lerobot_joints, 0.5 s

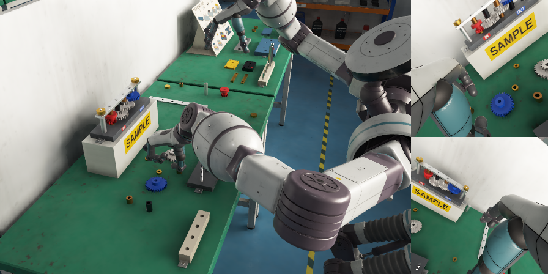R joints 134 37 -52 109 73 -115 61, 683 -118 371, 0 0 -100, 100 0 0, 119, tips 21 -13 152, 30 130 154, 6 130 155. L joints -9 115 49 119 72 -54 55, 739 312 121, 9 -1 -100, -99 7 -9, 28, tips 24 -25 133, 25 -92 135, 9 -54 93. Torso joints 280. Base. Camera 265 1194 877, 30 -78 -55, -93 -36 0
{"right_j1.pos": 133.9, "right_j2.pos": 36.7, "right_j3.pos": -51.5, "right_j4.pos": 109.1, "right_j5.pos": 72.8, "right_j6.pos": -115.1, "right_j7.pos": 60.7, "right_grip.pos": 100, "right_thumb_x.pos": 21.3, "right_thumb_y.pos": -13.5, "right_thumb_z.pos": 151.9, "right_index_x.pos": 30.0, "right_index_y.pos": 129.6, "right_index_z.pos": 153.6, "right_middle_x.pos": 5.7, "right_middle_y.pos": 130.2, "right_middle_z.pos": 154.5, "left_j1.pos": -9.0, "left_j2.pos": 114.9, "left_j3.pos": 48.8, "left_j4.pos": 118.6, "left_j5.pos": 72.0, "left_j6.pos": -53.7, "left_j7.pos": 55.1, "left_grip.pos": 23, "left_thumb_x.pos": 24.2, "left_thumb_y.pos": -24.9, "left_thumb_z.pos": 133.4, "left_index_x.pos": 24.5, "left_index_y.pos": -91.5, "left_index_z.pos": 135.0, "left_middle_x.pos": 8.9, "left_middle_y.pos": -54.3, "left_middle_z.pos": 92.8, "t1.pos": 280.0, "forward.pos": 0.0, "left.pos": 0.0, "turn_left.pos": 0.0}

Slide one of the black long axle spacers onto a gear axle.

{"right_j1.pos": 134.1, "right_j2.pos": 36.7, "right_j3.pos": -51.5, "right_j4.pos": 109.0, "right_j5.pos": 72.9, "right_j6.pos": -115.2, "right_j7.pos": 60.6, "right_grip.pos": 100, "right_thumb_x.pos": 21.3, "right_thumb_y.pos": -13.4, "right_thumb_z.pos": 152.0, "right_index_x.pos": 30.0, "right_index_y.pos": 129.5, "right_index_z.pos": 153.6, "right_middle_x.pos": 5.7, "right_middle_y.pos": 130.2, "right_middle_z.pos": 154.5, "left_j1.pos": -12.4, "left_j2.pos": 110.4, "left_j3.pos": 45.8, "left_j4.pos": 114.0, "left_j5.pos": 66.1, "left_j6.pos": -51.2, "left_j7.pos": 55.0, "left_grip.pos": 24, "left_thumb_x.pos": 24.1, "left_thumb_y.pos": -24.7, "left_thumb_z.pos": 132.8, "left_index_x.pos": 24.6, "left_index_y.pos": -91.4, "left_index_z.pos": 135.0, "left_middle_x.pos": 8.9, "left_middle_y.pos": -54.4, "left_middle_z.pos": 92.9, "t1.pos": 279.1, "forward.pos": 0.0, "left.pos": 0.1, "turn_left.pos": 0.0}
